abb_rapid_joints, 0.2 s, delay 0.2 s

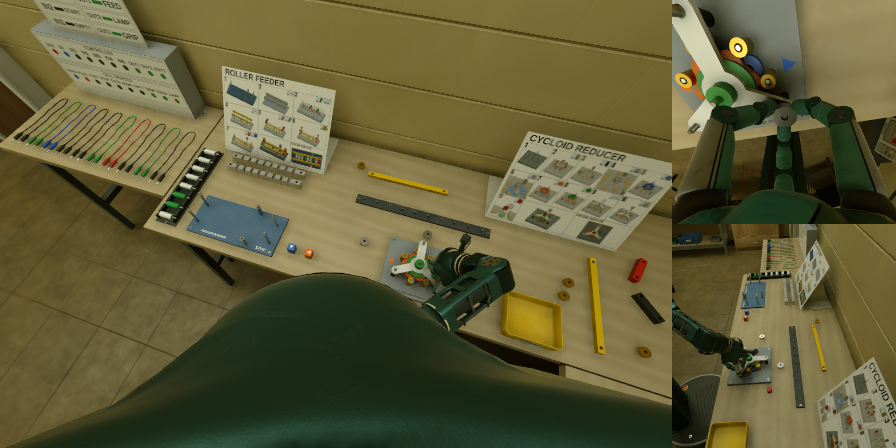R joints 62 19 68 40 -87 91, 332 -327 71, 0 0 -100, -91 -42 0, 22, tips 0 -19 152, 17 10 152, -17 10 152. Torso joints 825. Base. Camera 95 -5 902, 48 -4 -88, -8 -100 0
MoveAbsJ [62.2,19.1,68.4,40.0,-86.5,90.6], vmax, fine, tool0;
g_MoveTo 22.2;
Set_thumb [0.0,-18.7,151.8];
Set_index [17.1,9.9,152.0];
Set_middle [-17.1,9.9,151.7];
Set_torso [825.4];
Set_base [0.0,0.0,0.0];

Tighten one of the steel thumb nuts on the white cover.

MoveAbsJ [57.8,9.2,83.0,23.3,-59.1,141.9], vmax, fine, tool0;
g_MoveTo 7.7;
Set_thumb [0.0,-13.7,149.8];
Set_index [10.1,5.8,148.9];
Set_middle [-11.2,6.9,148.7];
